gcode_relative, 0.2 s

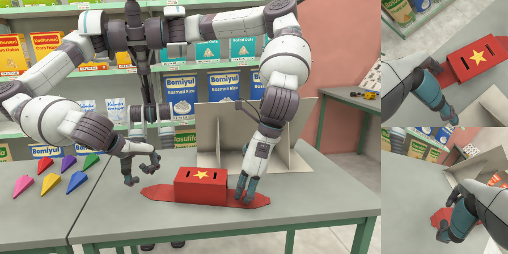R 612 47 50, -1 11 -99, -64 76 9, 23, tips 24 28 133, 25 89 135, 9 54 93. L 661 360 65, -61 -7 -79, -77 32 56, 119, tips 21 14 152, 30 -130 154, 6 -131 154. Base. Camera 1286 174 463, -94 4 -34, 7 100 -6

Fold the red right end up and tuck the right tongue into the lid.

T1 G91 G1 X-0.6 Y-1.9 Z-3.3 A-1.3 B-0.3 C7.6 S23.9
